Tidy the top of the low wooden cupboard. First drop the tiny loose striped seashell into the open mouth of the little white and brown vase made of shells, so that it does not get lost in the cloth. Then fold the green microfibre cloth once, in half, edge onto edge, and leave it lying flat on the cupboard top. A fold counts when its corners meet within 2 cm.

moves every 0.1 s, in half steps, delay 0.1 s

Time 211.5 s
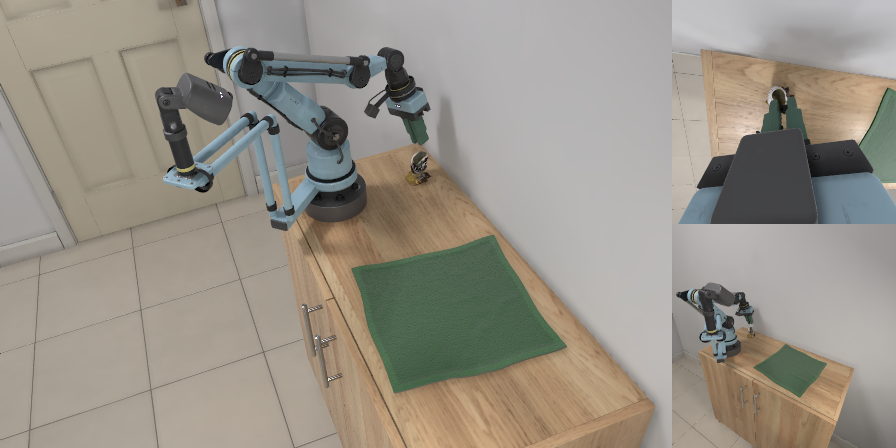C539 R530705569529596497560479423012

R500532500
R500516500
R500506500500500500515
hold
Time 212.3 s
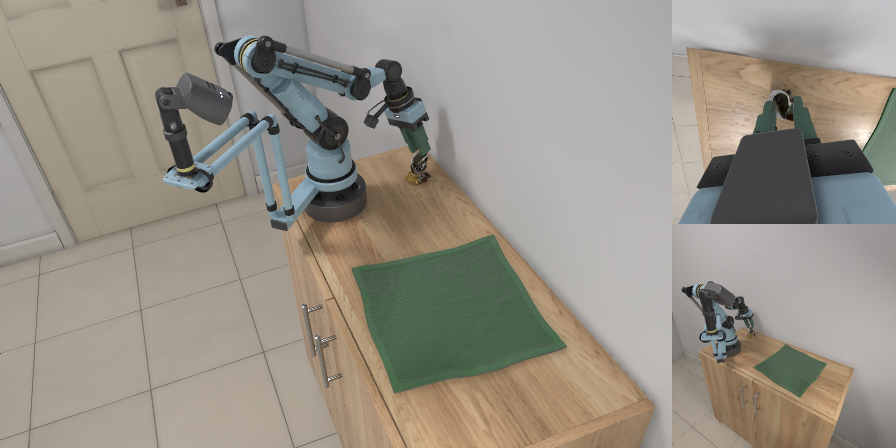C539 R530711569531595494559476423027

hold
R504482491500504500500
R508466475502510501510
R518468445504516502500
R527486418505520504500
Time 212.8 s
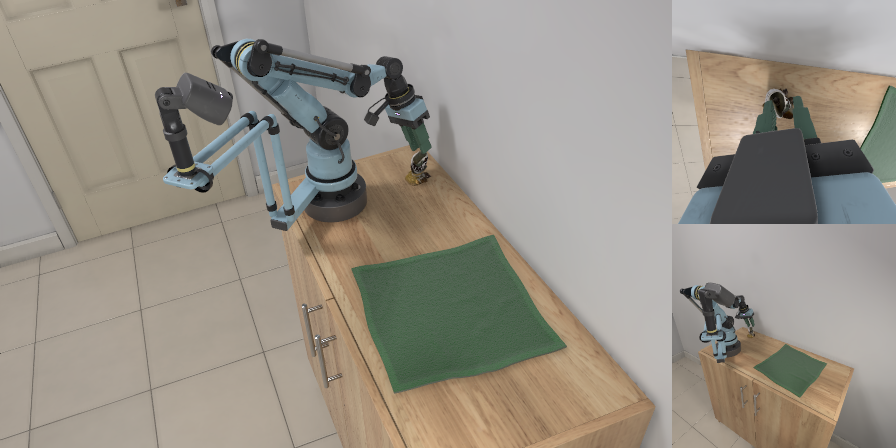C539 R531708567530595494557477422027

R535498400503520503500
R536504392503520503500
R537508390502520505500
R537512390502522505500
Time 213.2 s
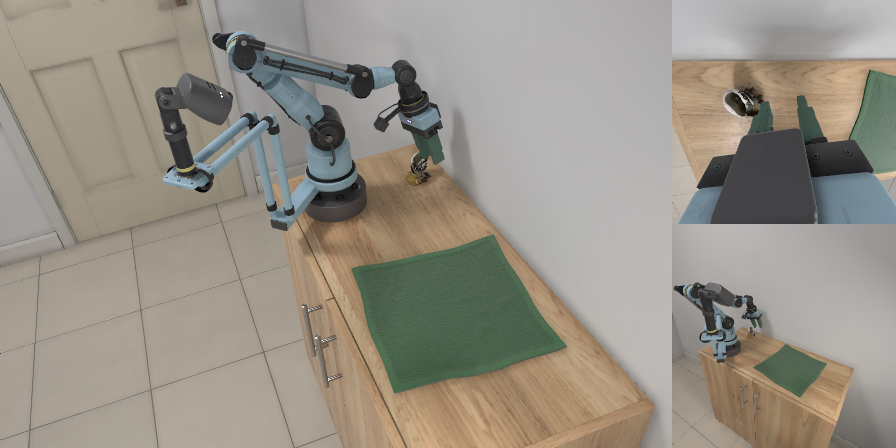C539 R537706550527596493547481414037

R538520392502520505500
R537528394501520503500
R537536394501518503500
R534540397501516503500
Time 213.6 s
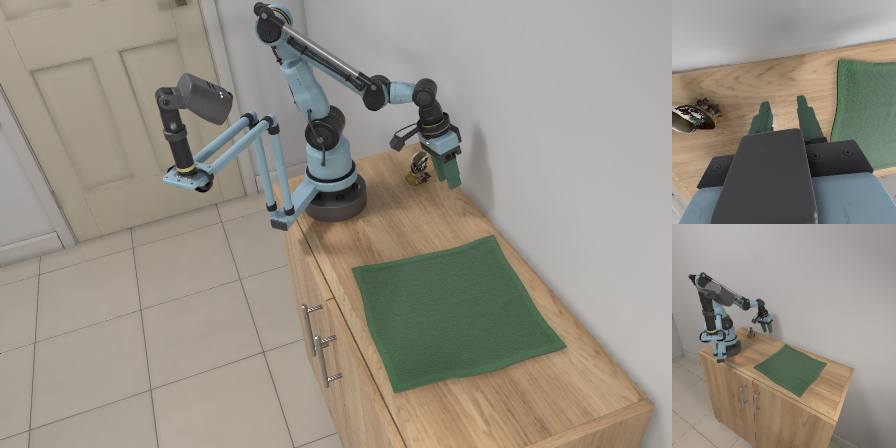C539 R545711527523597492534484407037

R534546397500516504500
R533550403500514504500
R530550417499512502500
R521546437499510502500
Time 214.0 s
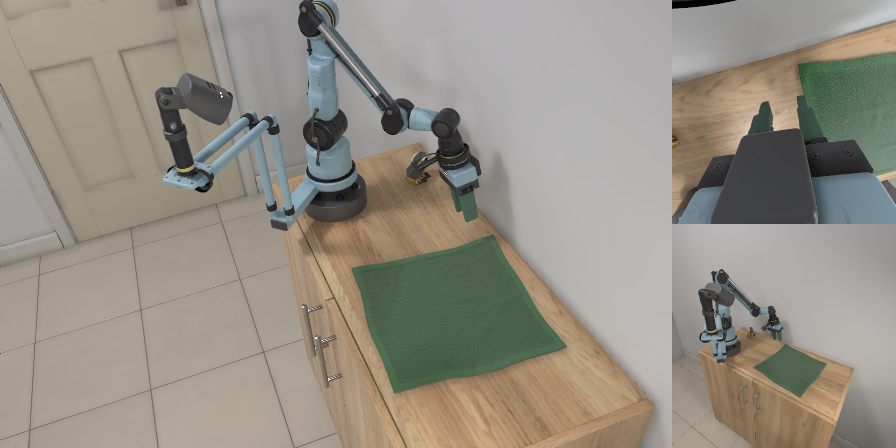C539 R551718510520598491526486405037

R514540460499508502500
R507532477
R504520491500502500500
hold
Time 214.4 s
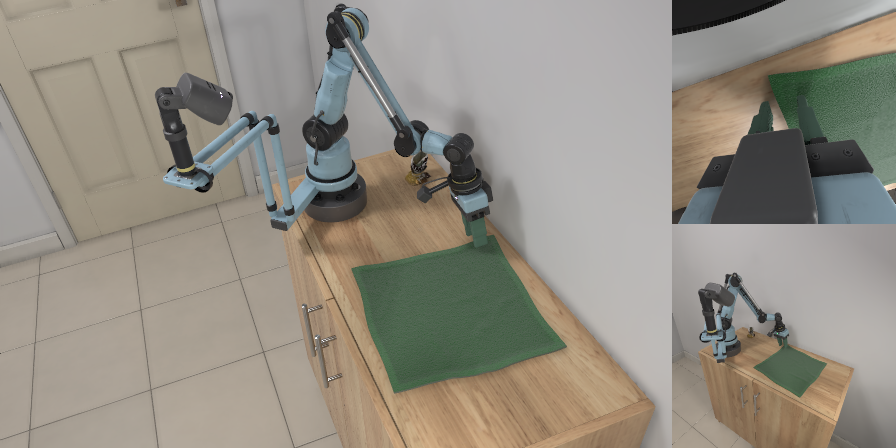C539 R554726500518598490521486403037

hold
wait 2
R500502500
R500504500
R500504500
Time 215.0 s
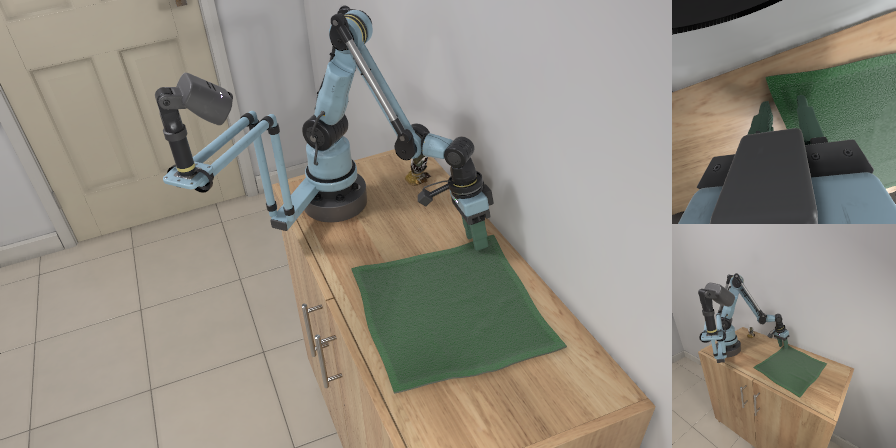C539 R554727500519598490521486403037

R500504500
R500504500
R501506498500500500464
R501504498
hold
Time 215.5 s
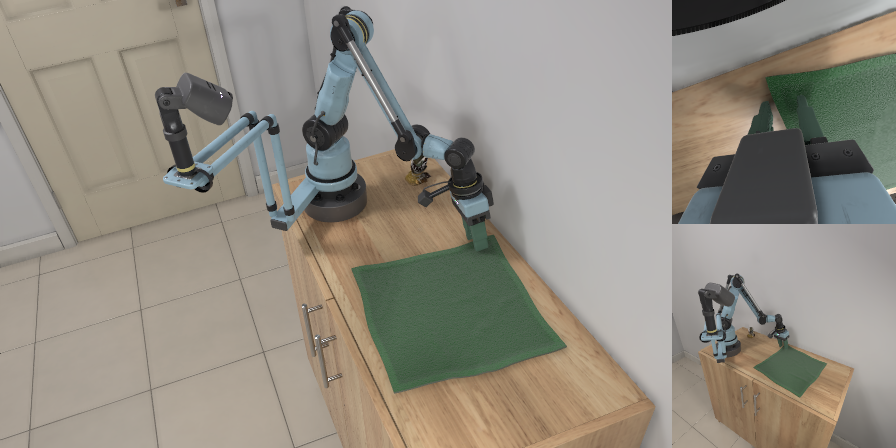C539 R554728500518598491521487403037

hold
hold
R500502500
hold
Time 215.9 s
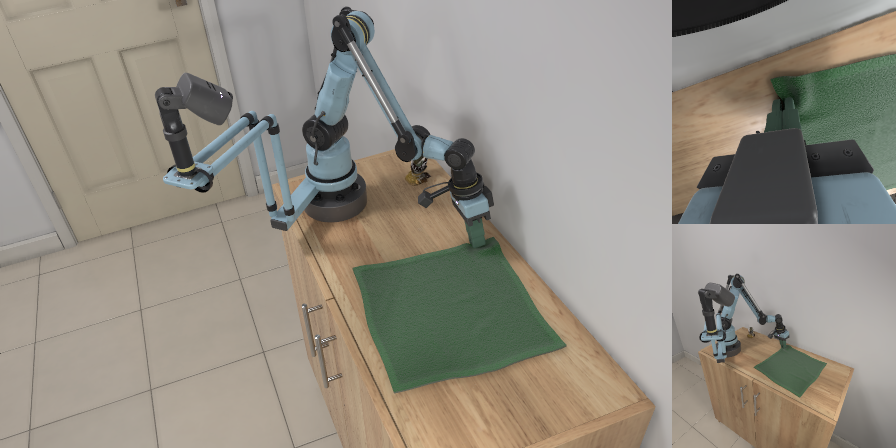C539 R554728500519598490521486403002

R499504502
hold
R500504500
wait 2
R500482496506500507500
R503460488514500512500
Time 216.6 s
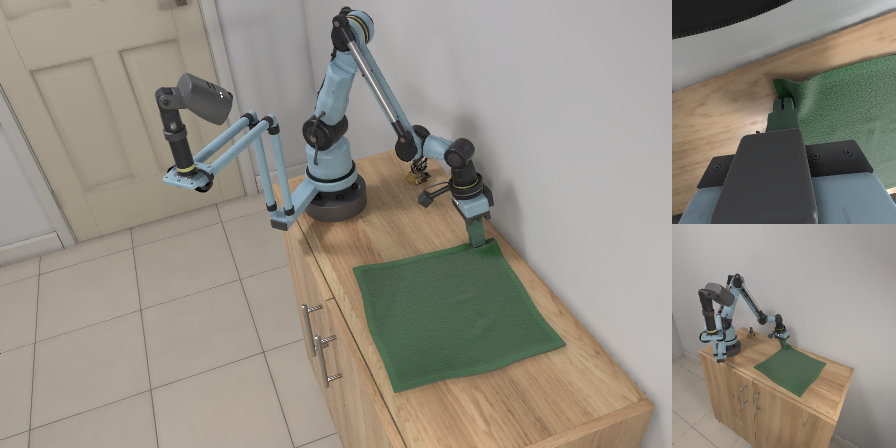C539 R554728500518598490521486403002

R507438468517500516500
R510428448518500514500
R514426430516500513500
R517432421514500514500
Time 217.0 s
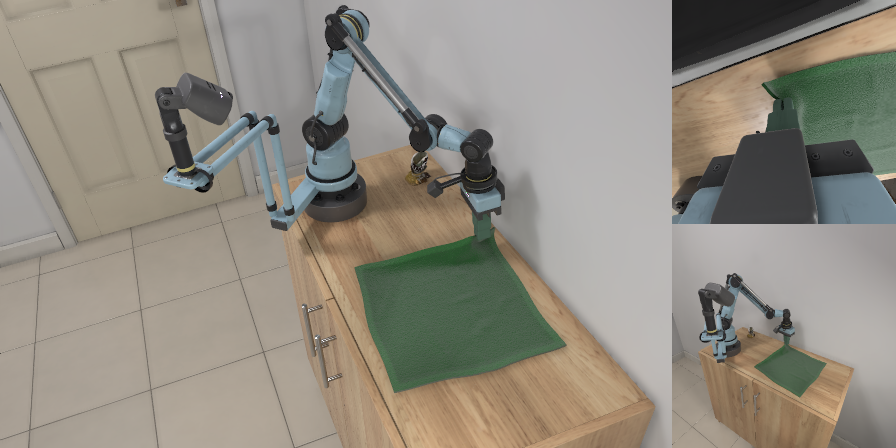C539 R556716493509600501522499402002

R521438411512500513500
R520448409510500513500
R521460403507500509500
R522476399
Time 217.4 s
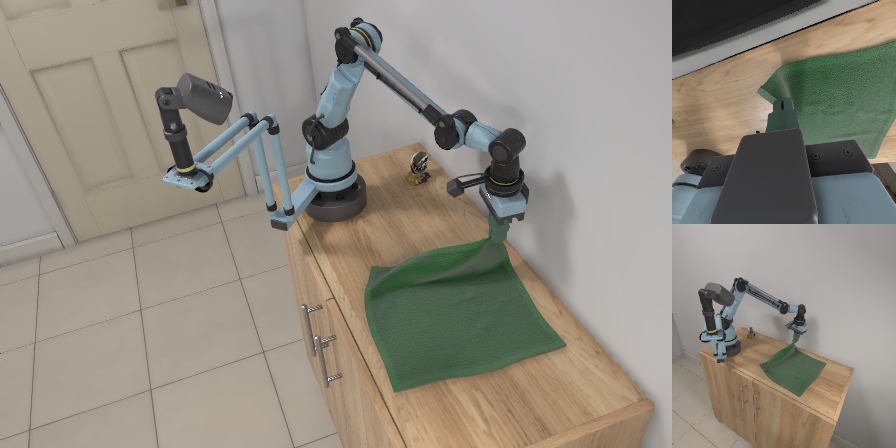C539 R560705476500600509522509403002

R523494392501500503500
R524514395
R523532397498500499500
R521546401494500498500
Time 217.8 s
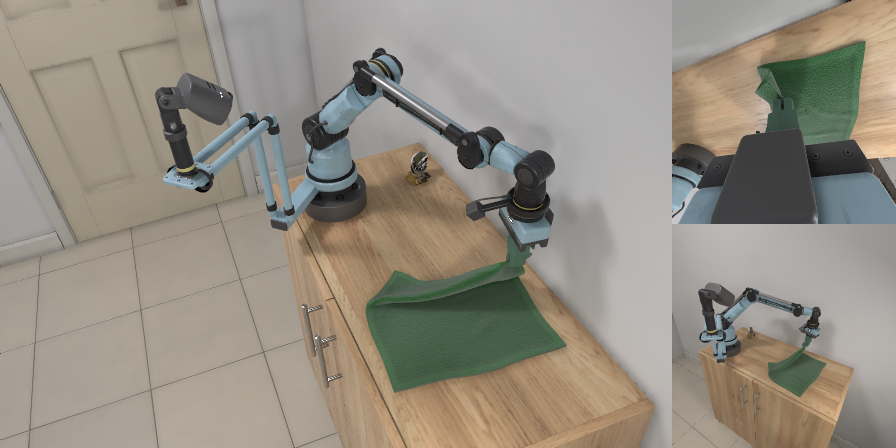C539 R564704456497599511521511403002

R520560404492500499500
R520566415490500498500
R517566427488500497500
R513558443485500494500
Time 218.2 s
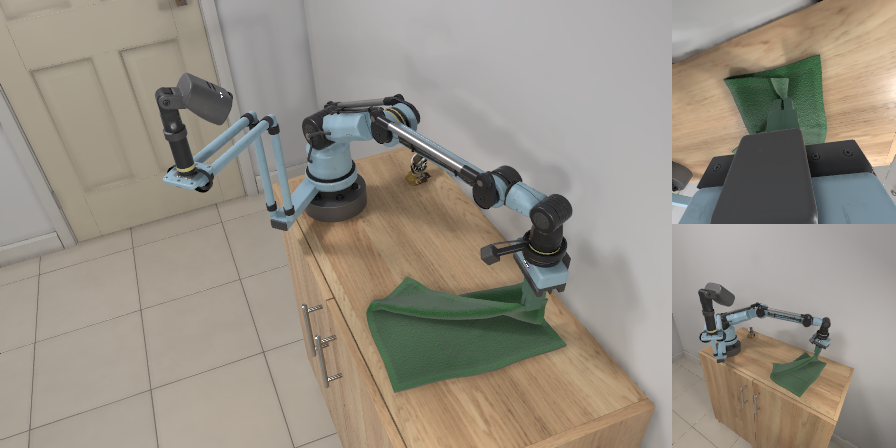C539 R568715438498600506521506403002

R509546456485500494500
R507536466487500495500
R506520481
hold
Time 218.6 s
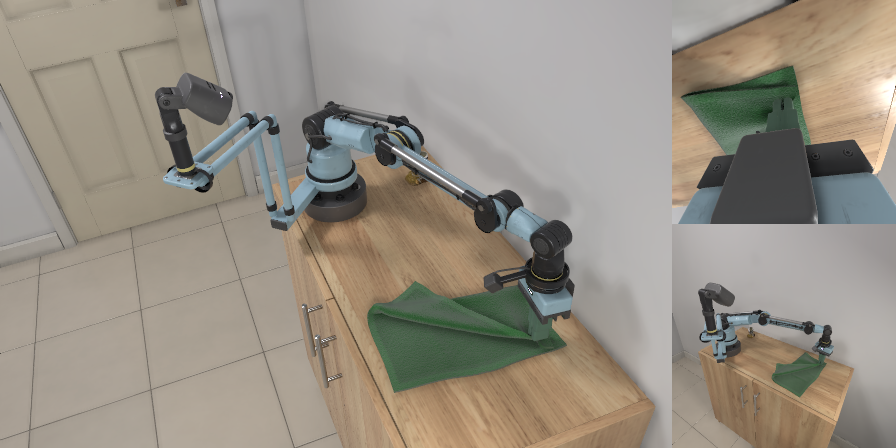C539 R570724430502600497522497402002

hold
hold
hold
R500500500500500500521
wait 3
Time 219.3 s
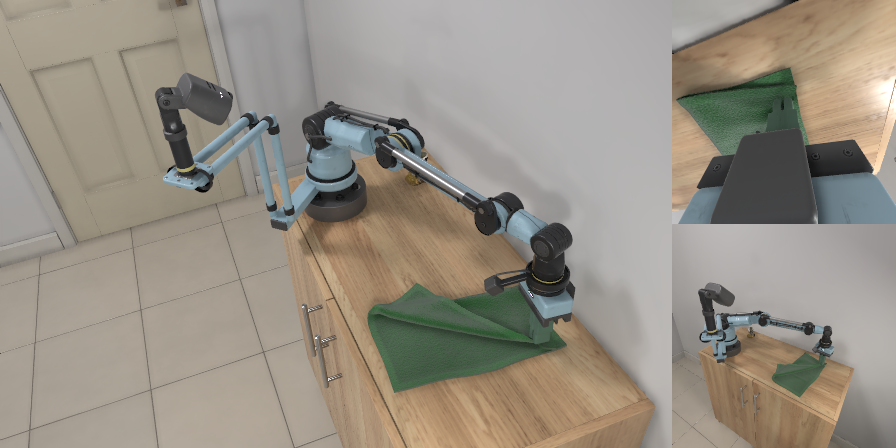C539 R570724430502600497522497402002

hold
hold
R499488502
R500468506
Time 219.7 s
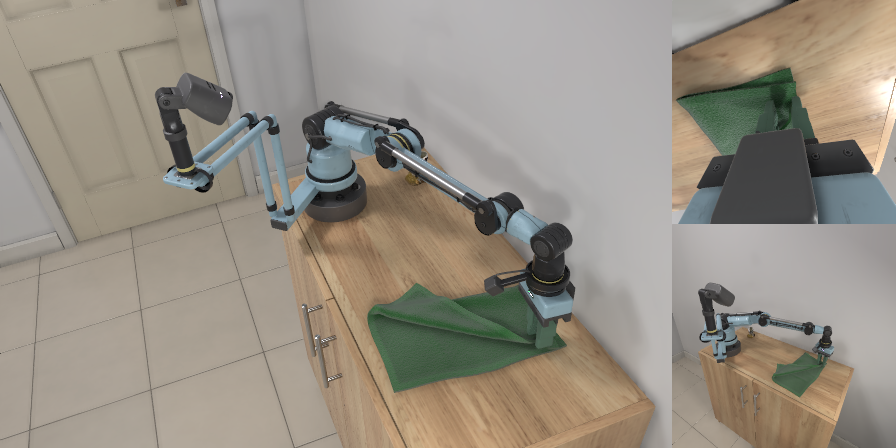C539 R570724430502600497522497402023

R490454513499500502500
R478456523497502503500
R464460530495502502500
R452468539494504500500
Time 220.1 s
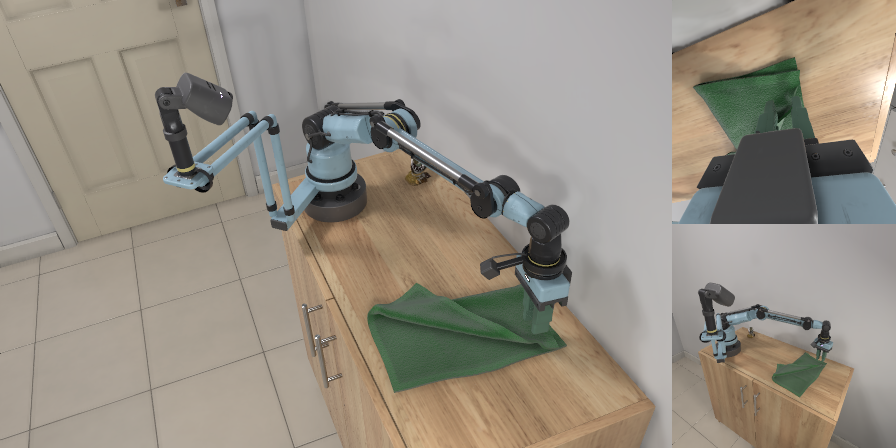C539 R567716433501600496521495402023

R435476547492506499500
R421484556490508498500
R412488561489508500500
R409492564489506500519
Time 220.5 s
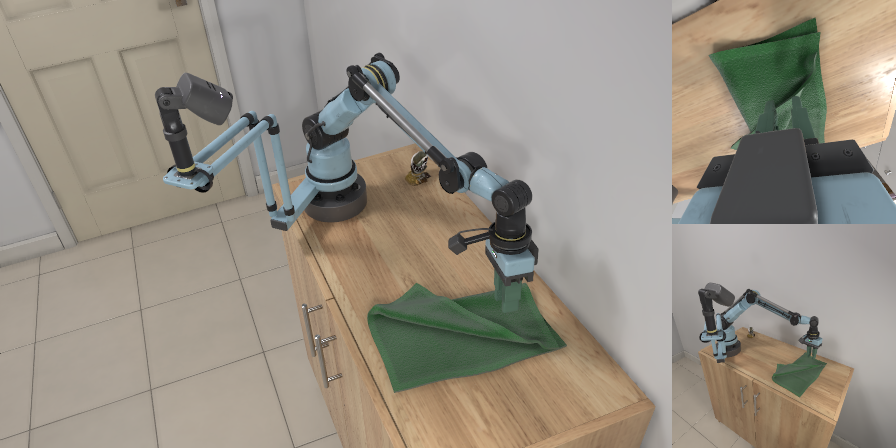C539 R554712442502599489517489402023

R412498566492506499500
R414504568494508500500
R415510569497508501500
R419514571499508502500
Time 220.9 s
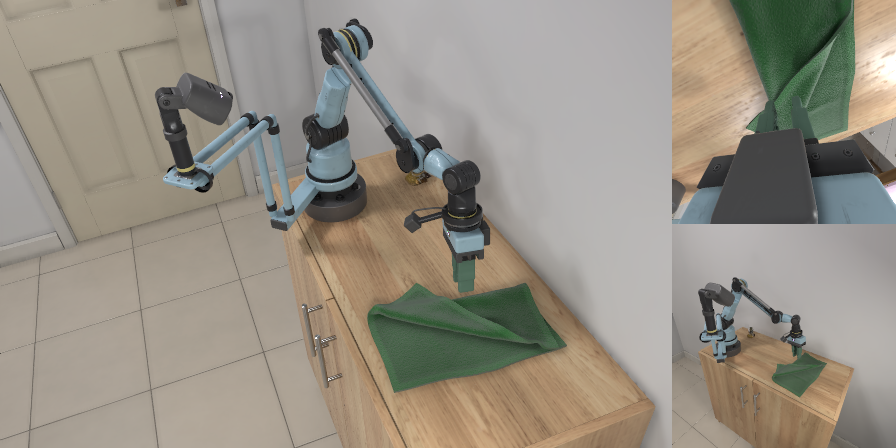C539 R537712455502599483512483402027

R422516569500508500500
R432514561500506500500
R446512547500504500500
R466508531499502502500
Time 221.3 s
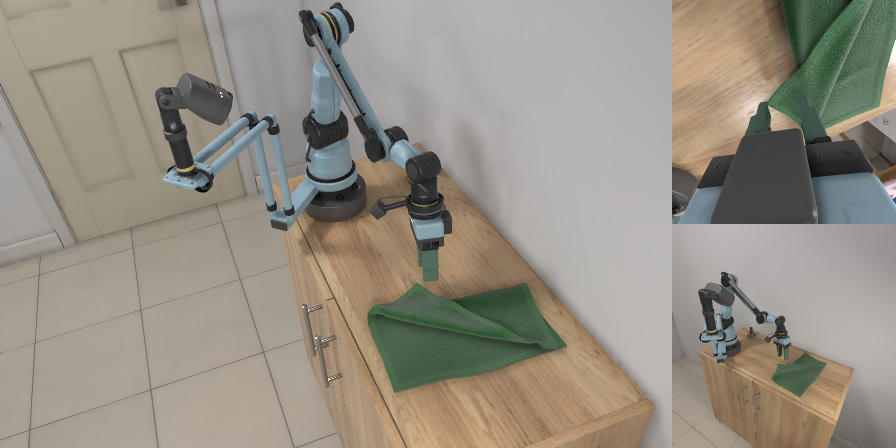C539 R523715467502598483508482402042

R482504517
hold
hold
hold
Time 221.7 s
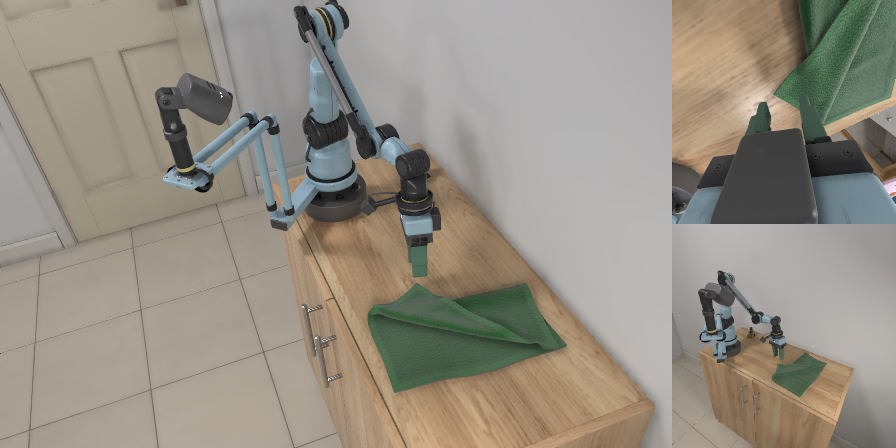C539 R520715471501598482507482402042

hold
R497520501503506499500
R495540502503510499500
R493554501504510500500
R496552500502506501500
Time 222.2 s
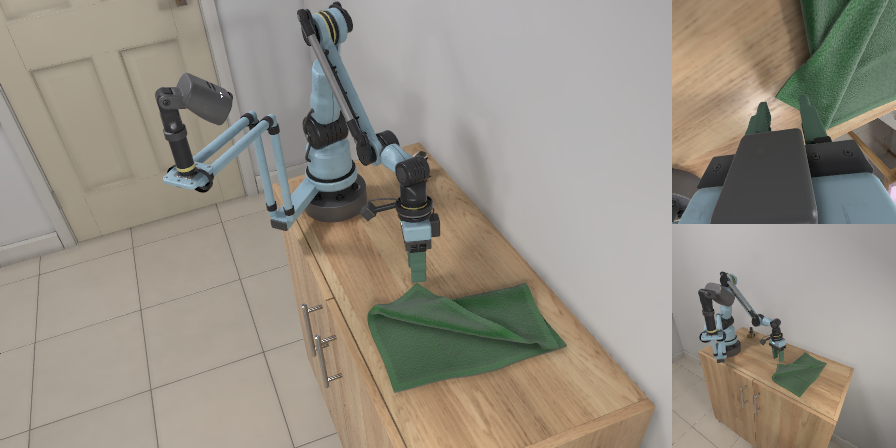C539 R519720471501599483503483401042

R497544497502504501500
R499532497
R499518497
R500508500
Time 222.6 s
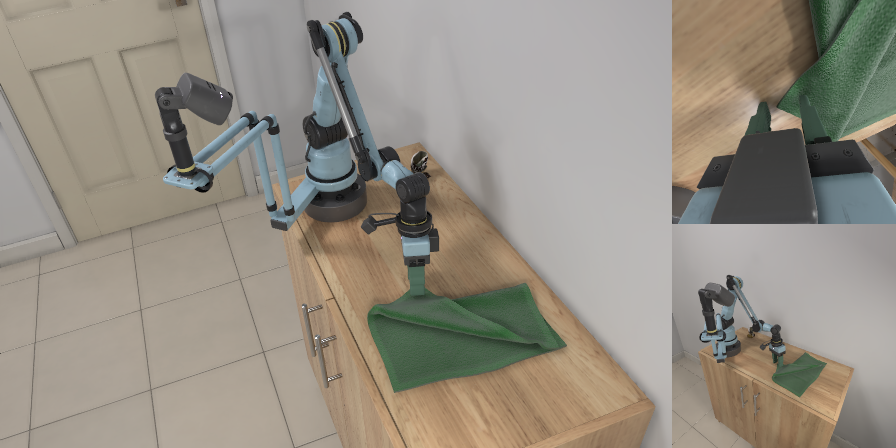C539 R519728470500599484501484401042

R500504500500500500460
R500504500498500499460
R501504498498500499460
hold
